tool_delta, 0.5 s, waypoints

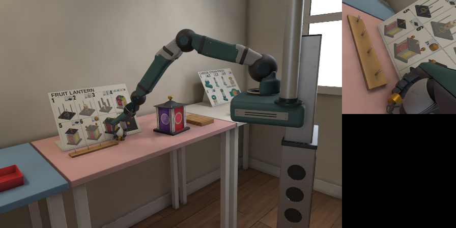R -281 421 1249, 0 100 0, -96 1 29, 18, tips 15 29 124, 22 61 125, 4 63 125. Base. Camera 437, -1 24 97, 100 4 0

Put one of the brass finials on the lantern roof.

R499500395500500500485t501507498i499496499m500497499 B500500500
